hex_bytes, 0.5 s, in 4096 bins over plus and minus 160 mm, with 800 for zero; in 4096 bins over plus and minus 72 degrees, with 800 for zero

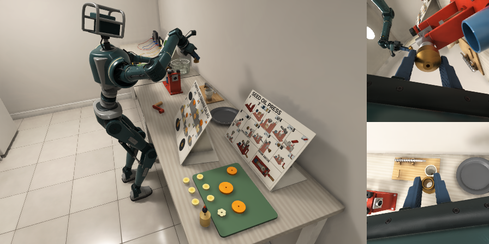R 58 433 1372, 55 74 38, 56 0 -83, 22. L -162 656 1797, 30 0 -95, 67 71 21, 44. Base. Camera 785, -3 55 83, 100 5 0

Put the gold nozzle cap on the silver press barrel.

800800800800800800DDE8007F687D7F87F9674A84800800800
